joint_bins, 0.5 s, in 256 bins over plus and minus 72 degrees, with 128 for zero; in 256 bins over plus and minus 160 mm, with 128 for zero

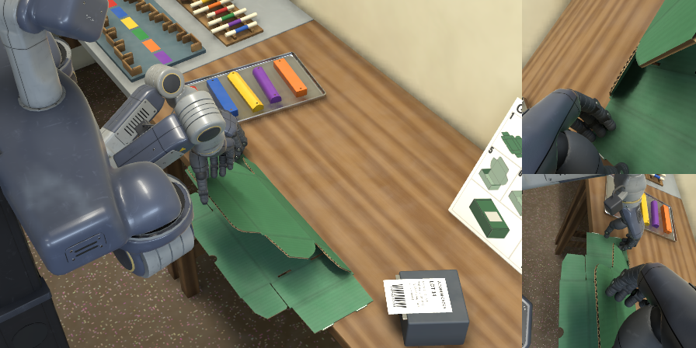R joints -98 63 68 126 -52 -113 -62, 284 13 191, -11 -17 -98, 56 80 -21, 70, tips 15 4 124, 21 89 126, 4 90 125, -12 89 122, -28 92 108. L joints 47 7 -32 107 28 -86 -40, 433 227 18, -3 2 -100, -85 52 3, 41, tips 15 -19 125, 21 -75 125, 4 -75 125, -12 -75 122, -28 -77 109. Torso joints 594. Base. Camera -173 -942 1259, 37 61 -70, 84 -54 -3

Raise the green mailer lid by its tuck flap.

126 124 142 120 134 134 119 185 128 128 128 128 128 128 128 128 128 128 128 128 128 128 128 128 128 128 127 128 129 128 114 128 128 128 127 128 128 128 128 128 128 128 128 128 128 128 129 128 128 128
